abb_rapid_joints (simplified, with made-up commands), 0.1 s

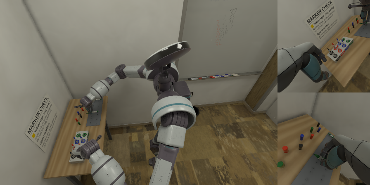R joints 67 44 -80 90 45 -97 128, 689 -314 875, 0 13 -99, 15 -98 -12, 10, tips 21 47 153, 34 77 155, 9 77 155. L joints 36 53 -31 124 47 -77 28, 581 228 1045, 0 0 -100, -94 34 0, 40, tips 21 -28 153, 34 -88 154, 9 -88 154. Torso joints 567. Base. Camera 189 689 2056, -1 -72 -69, -100 5 -5
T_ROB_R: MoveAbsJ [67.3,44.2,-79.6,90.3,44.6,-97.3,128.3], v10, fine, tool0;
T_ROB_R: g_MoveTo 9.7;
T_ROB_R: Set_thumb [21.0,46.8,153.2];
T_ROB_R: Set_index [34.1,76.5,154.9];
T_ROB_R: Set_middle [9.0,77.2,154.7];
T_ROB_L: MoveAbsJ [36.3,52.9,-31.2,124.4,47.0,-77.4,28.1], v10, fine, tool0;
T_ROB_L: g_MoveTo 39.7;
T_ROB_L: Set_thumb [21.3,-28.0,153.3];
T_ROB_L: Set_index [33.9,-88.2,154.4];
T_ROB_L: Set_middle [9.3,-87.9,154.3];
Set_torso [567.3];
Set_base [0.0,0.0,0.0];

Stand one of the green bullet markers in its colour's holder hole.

T_ROB_R: MoveAbsJ [66.8,48.4,-76.8,93.4,48.4,-90.3,121.5], v200, fine, tool0;
T_ROB_R: g_MoveTo 0.0;
T_ROB_R: Set_thumb [22.0,55.8,150.2];
T_ROB_R: Set_index [33.1,71.5,152.9];
T_ROB_R: Set_middle [9.1,73.2,152.3];
T_ROB_L: g_MoveTo 39.9;
T_ROB_L: Set_thumb [21.5,-28.0,153.3];
T_ROB_L: Set_index [33.8,-87.6,154.7];
T_ROB_L: Set_middle [9.3,-87.4,154.2];
Set_base [-0.1,0.1,0.0];
